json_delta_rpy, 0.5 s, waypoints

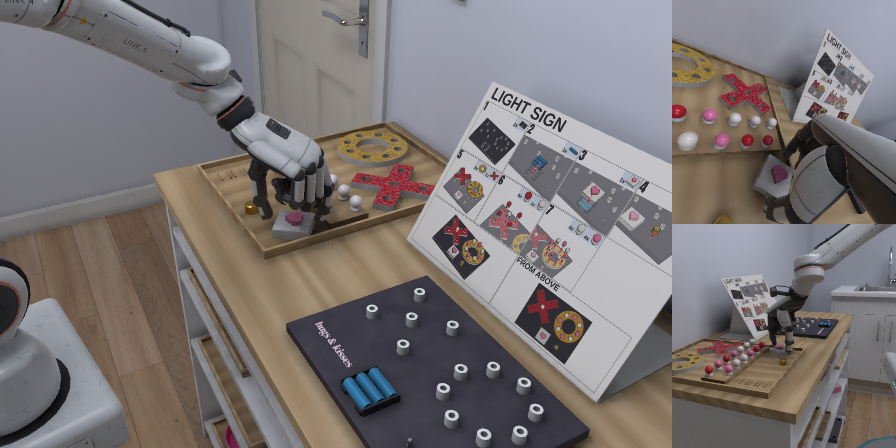R 573 61 44, 0 0 -100, 68 -73 0, 47, tips 21 19 177, 21 113 178, 9 62 105, -14 57 94, -30 56 84. Base. Camera 51 -742 639, 51 67 -54, 79 -61 0

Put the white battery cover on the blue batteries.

{"arm": {"position": {"x": -1.1, "y": -0.8, "z": -15.2}, "rotation": {"roll": 0.0, "pitch": 0.0, "yaw": -0.2}, "grip": 0.34, "thumb": {"thumb_x": -0.4, "thumb_y": -0.2, "thumb_z": 0.1}, "middle": {"middle_x": -0.3, "middle_y": 0.1, "middle_z": -0.3}, "little": {"little_x": 0.2, "little_y": 0.0, "little_z": 0.1}}, "base": {"forward": 0.0, "left": -0.1, "turn_left": 0.0}}
